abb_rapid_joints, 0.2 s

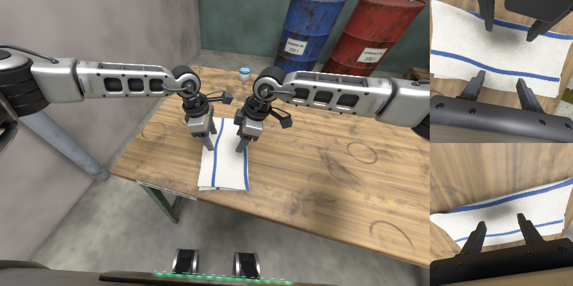R joints 80 30 -93 95 -95 72 160, 450 -61 59, 2 19 -98, -100 8 0, 60. L joints 86 26 -102 91 -85 62 -33, 454 31 57, -2 -29 -96, -100 8 0, 60. Torso joints 396. Base. Head 3 52. Camera 116 4 463, 62 3 -78, 5 -100 0
T_ROB_R: MoveAbsJ [80.1,30.1,-93.1,95.3,-95.5,72.3,159.7], vmax, fine, tool0;
T_ROB_R: g_MoveTo 59.9;
T_ROB_L: MoveAbsJ [85.8,26.4,-101.8,90.8,-84.7,61.6,-32.5], vmax, fine, tool0;
T_ROB_L: g_MoveTo 60.2;
Set_torso [396.1];
Set_base [0.0,0.0,0.0];
Set_head [2.9,51.5];

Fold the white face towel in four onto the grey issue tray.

T_ROB_R: MoveAbsJ [79.7,30.1,-93.3,95.1,-95.8,71.9,159.4], vmax, fine, tool0;
T_ROB_L: MoveAbsJ [85.2,26.1,-102.1,90.4,-85.1,61.2,-32.5], vmax, fine, tool0;
Set_base [0.1,0.0,0.0];
Set_head [2.7,51.5];
